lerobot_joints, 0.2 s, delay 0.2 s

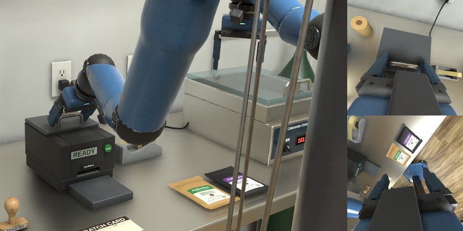R joints -32 62 52 0 -114 32, 626 124 348, 0 0 -100, 0 -100 0, 94. L joints 27 28 72 -14 -60 21, 654 556 162, 47 48 -74, 71 -70 0, 88. Torso joints 845. Camera -661 171 620, 95 7 -31, 10 -99 7
{"right_j1.pos": -31.9, "right_j2.pos": 62.4, "right_j3.pos": 52.0, "right_j4.pos": 0.0, "right_j5.pos": -114.4, "right_j6.pos": 31.9, "right_grip.pos": 100, "left_j1.pos": 26.6, "left_j2.pos": 28.5, "left_j3.pos": 71.8, "left_j4.pos": -14.2, "left_j5.pos": -60.5, "left_j6.pos": 21.3, "left_grip.pos": 93, "t1.pos": 845.0}

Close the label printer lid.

{"right_j1.pos": -31.9, "right_j2.pos": 62.2, "right_j3.pos": 52.5, "right_j4.pos": 0.0, "right_j5.pos": -114.7, "right_j6.pos": 31.9, "right_grip.pos": 100, "left_j1.pos": 26.4, "left_j2.pos": 27.5, "left_j3.pos": 77.1, "left_j4.pos": -13.8, "left_j5.pos": -64.7, "left_j6.pos": 20.3, "left_grip.pos": 100, "t1.pos": 845.0}
